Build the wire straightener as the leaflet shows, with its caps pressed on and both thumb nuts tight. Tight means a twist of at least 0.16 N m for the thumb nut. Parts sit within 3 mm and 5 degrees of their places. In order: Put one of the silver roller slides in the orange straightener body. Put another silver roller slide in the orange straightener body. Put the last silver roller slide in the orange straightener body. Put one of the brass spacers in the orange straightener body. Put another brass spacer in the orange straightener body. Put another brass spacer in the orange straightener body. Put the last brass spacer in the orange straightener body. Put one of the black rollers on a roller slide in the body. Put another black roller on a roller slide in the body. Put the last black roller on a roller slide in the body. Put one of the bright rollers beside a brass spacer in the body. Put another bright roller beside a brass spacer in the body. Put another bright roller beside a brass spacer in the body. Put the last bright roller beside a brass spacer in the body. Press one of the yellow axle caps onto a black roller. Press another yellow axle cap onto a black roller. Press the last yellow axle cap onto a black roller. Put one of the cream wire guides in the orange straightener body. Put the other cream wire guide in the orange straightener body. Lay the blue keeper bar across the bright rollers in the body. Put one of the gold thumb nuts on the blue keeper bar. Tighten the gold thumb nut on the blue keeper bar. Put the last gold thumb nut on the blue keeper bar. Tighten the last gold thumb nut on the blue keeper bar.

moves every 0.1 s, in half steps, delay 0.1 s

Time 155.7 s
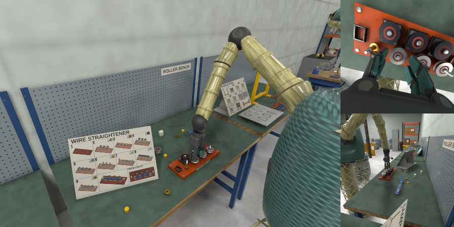C528 R541678462500600500575500567055e593521507

R422488541499500498515e490516507
R409512548e472536509
R409518548e467542508
R412516545e464544508
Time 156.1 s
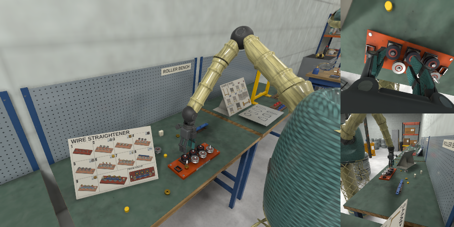C528 R526673470501600499574500567070e593523508

R412516545e463544506
R412518548e461546503
R409520548e461546500
R411518547e460548498
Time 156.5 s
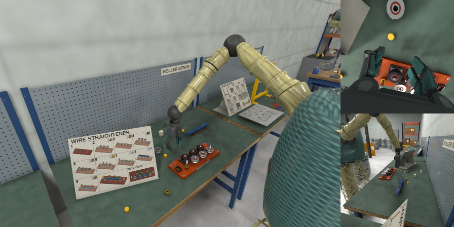C528 R507676481501600499574500567070e585533509

R415518546e459550497
R423522540e461548496
R438528533e461544493
R464530518e475532495
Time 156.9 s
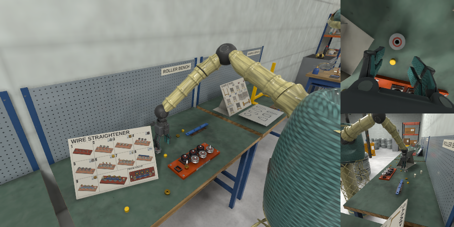C528 R488681491501600499574500567070e576544509

R488526503e486520497
R500514500e494508499
hold
hold
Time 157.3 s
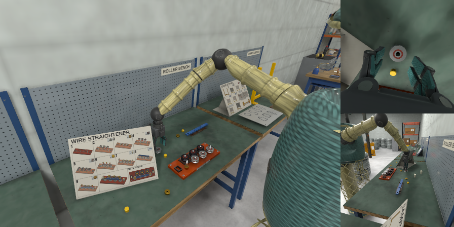C528 R483686493501600499574500567070e572549508

hold
hold
R500516500
R497530499
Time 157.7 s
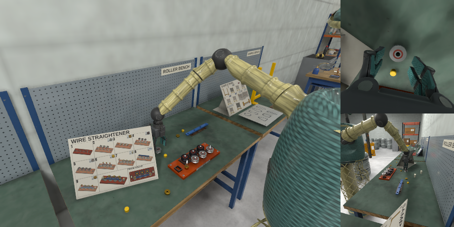C528 R483686493500600500575500567070e572549508

R499538498
R499534498
R500526500e490520500
R500516500e497514502
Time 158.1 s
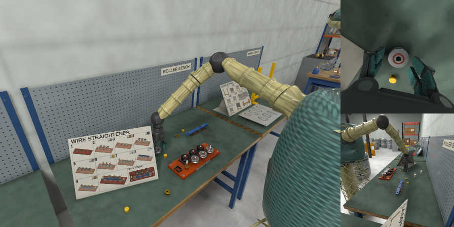C528 R483694493500600499574500567070e569553508

Re502506503
R501502497
hold
R499500498500500500471
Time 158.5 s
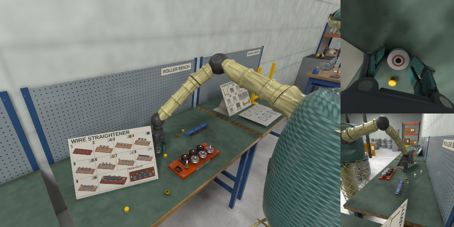C528 R483696493500600500575500567070e569555508

hold
hold
hold
R502498499
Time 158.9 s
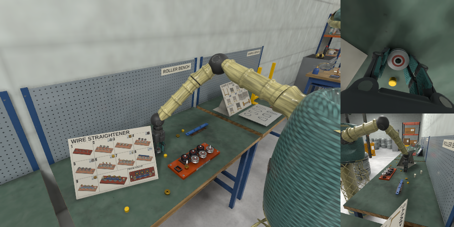C528 R483696493500600499575500567049e569556508

hold
hold
R500498500500500500490
hold
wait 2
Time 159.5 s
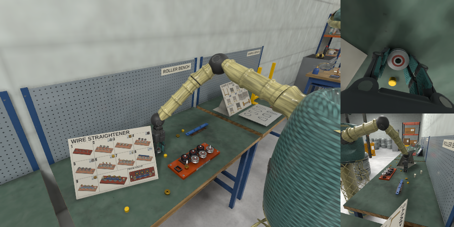C528 R483696493500600499575500567048e569555508

hold
R502472496
R504442492
R515416483e532436500
R532406469e543430502
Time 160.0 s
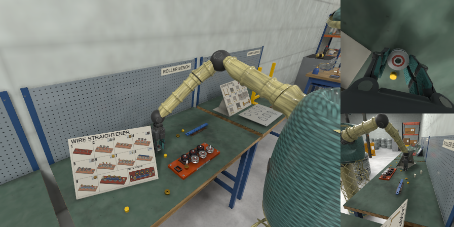C528 R484688492500600499575500567048e571551508

R549412454e546426500
R563432443e543430495
R570454433e535438491
R574470428e528446488
